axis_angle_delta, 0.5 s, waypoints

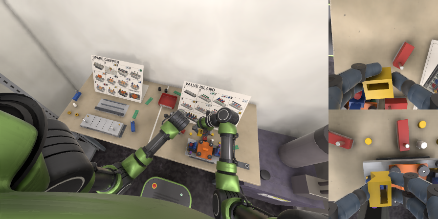R 463 -100 180, 0 0 -100, 5 -100 0, 12, tips 0 -15 144, 12 14 145, -12 13 146. L 460 37 182, 1 0 -100, 100 0 1, 17, tips 0 17 144, 12 -11 145, -12 -25 146. Base. Head 16 59. Camera 97 17 974, 49 14 -86, 28 -96 0

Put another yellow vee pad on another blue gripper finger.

right position: 0.0 0.0 0.0; rotation: -0.92 0.38 0.05 0.1; gripper: 0.0; thumb: 0.0 2.6 -1.2; index: 0.0 -2.3 -1.1; middle: 0.0 -2.7 -1.5
left position: 0.0 0.0 0.0; rotation: -0.23 0.85 0.48 0.5; gripper: 0.3; thumb: 0.0 -2.5 -1.2; index: 0.0 0.1 0.0; middle: 0.0 3.9 -2.1
base: -3.8 -9.0 0.1
